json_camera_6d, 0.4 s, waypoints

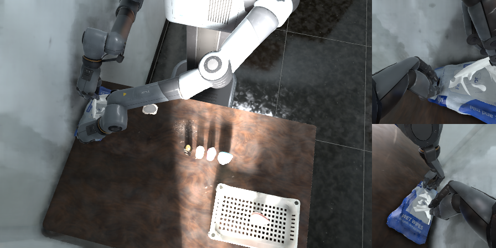R -341 -107 1040, -10 37 92, -36 85 -38, 0, tips 14 40 124, 24 51 125, 6 48 125, -13 48 121. L -359 35 1051, -15 23 96, 95 -23 20, 12, tips 17 -32 124, 25 -61 124, 6 -61 124, -13 -40 67. Camera 1019, 0 -34 -94
{"right": {"position": [-0.341, -0.107, 1.040], "rotation": [0.927, 0.371, -0.052, -0.362, 0.850, -0.383], "gripper": 0.000, "thumb": [0.014, 0.040, 0.124], "index": [0.024, 0.051, 0.125], "middle": [0.006, 0.048, 0.125], "ring": [-0.013, 0.048, 0.121]}, "left": {"position": [-0.359, 0.035, 1.051], "rotation": [-0.265, -0.947, 0.180, 0.952, -0.227, 0.204], "gripper": 0.012, "thumb": [0.017, -0.032, 0.124], "index": [0.025, -0.061, 0.124], "middle": [0.006, -0.061, 0.124], "ring": [-0.013, -0.040, 0.067]}}

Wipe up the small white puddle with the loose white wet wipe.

{"right": {"position": [-0.346, -0.104, 1.018], "rotation": [0.926, 0.374, -0.057, -0.367, 0.849, -0.380], "gripper": 0.000, "thumb": [0.019, 0.060, 0.116], "index": [0.023, 0.038, 0.120], "middle": [0.006, 0.042, 0.122], "ring": [-0.013, 0.048, 0.121]}, "left": {"position": [-0.359, 0.038, 1.054], "rotation": [-0.264, -0.947, 0.182, 0.952, -0.226, 0.205], "gripper": 0.014, "thumb": [0.014, -0.031, 0.124], "index": [0.024, -0.061, 0.125], "middle": [0.006, -0.061, 0.124], "ring": [-0.013, -0.040, 0.067]}}
